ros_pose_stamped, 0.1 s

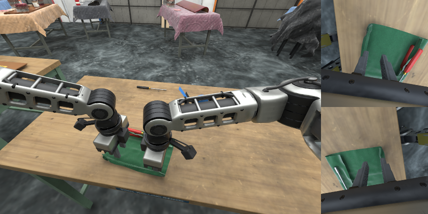R 323 20 897, 0 0 -100, -98 20 0, 29. L 360 155 898, 0 0 -100, 98 -21 0, 29. Base. Camera 123 4 1323, 73 3 -68, 5 -100 0
right_pose: {position: {x: 0.3225, y: 0.0200, z: 0.8974}, orientation: {x: -0.632, y: 0.775, z: -0.001, w: 0.002}}
right_gripper: {position: 0.0288}
left_pose: {position: {x: 0.3601, y: 0.1551, z: 0.8976}, orientation: {x: 0.779, y: 0.627, z: -0.001, w: 0.002}}
left_gripper: {position: 0.0293}
base: {forward: 0.0000, left: 0.0000, turn_left: 0.000}

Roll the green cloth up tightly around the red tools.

right_pose: {position: {x: 0.3147, y: 0.0255, z: 0.8922}, orientation: {x: -0.636, y: 0.772, z: -0.001, w: 0.002}}
left_pose: {position: {x: 0.3469, y: 0.1589, z: 0.8924}, orientation: {x: 0.779, y: 0.627, z: -0.001, w: 0.002}}
left_gripper: {position: 0.0323}
base: {forward: -0.0001, left: 0.0001, turn_left: 0.000}
